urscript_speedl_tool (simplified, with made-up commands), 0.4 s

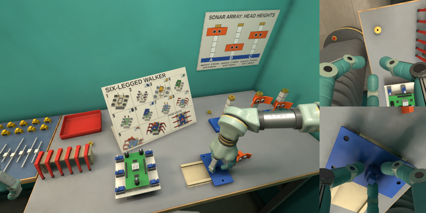R 227 567 346, 0 100 0, 21 0 -98, 30, tips 0 -23 147, 20 11 146, -20 12 147. L -358 378 157, 0 100 0, -54 0 84, 26, tips 0 20 146, 18 -11 147, -18 -10 147. Base. Head -13 38. Camera 602, 0 62 79, 100 0 0

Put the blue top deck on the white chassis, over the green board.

right: speedl(in_tool([0.000, 0.000, 0.000, 0.00, 0.00, 0.00]), a=5)
right: rq_move(223)
right: set_thumb([0.000, 0.020, 0.000])
right: set_index([-0.012, -0.006, -0.001])
right: set_middle([0.015, -0.010, 0.001])
left: speedl(in_tool([0.000, 0.000, 0.000, 0.00, 0.00, 0.00]), a=5)
left: rq_move(210)
left: set_thumb([0.000, 0.000, 0.000])
left: set_index([0.000, 0.000, 0.000])
left: set_middle([0.000, 0.000, 0.000])
set_base([0.000, 0.000, 0.000])
set_head([0.00, 0.00])
